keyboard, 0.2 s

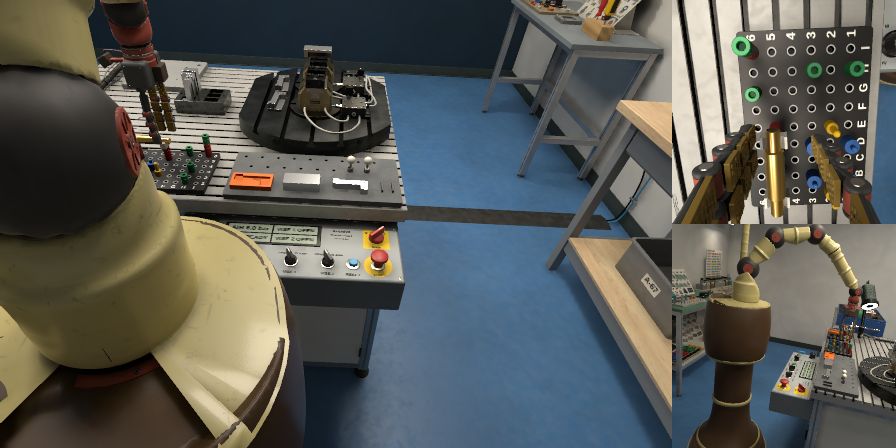R -417 496 874, 0 100 0, -2 0 -100, 53. Base. Camera 1505, 3 67 74, 100 -4 0

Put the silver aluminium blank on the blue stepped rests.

> d42 s10
